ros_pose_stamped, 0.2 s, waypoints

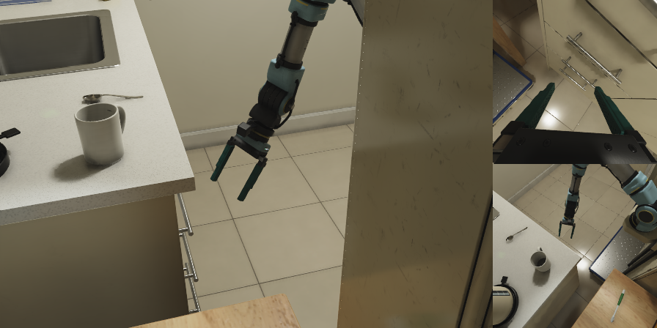R 416 -515 81, 55 15 -82, 53 -82 21, 80. Camera 634 550 837, -20 -82 -54, -96 26 -3
pose: {position: {x: 0.4155, y: -0.5146, z: 0.0810}, orientation: {x: 0.906, y: 0.300, z: 0.299, w: 0.017}}
gripper: {position: 0.0800}

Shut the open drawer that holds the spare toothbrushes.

finished: true
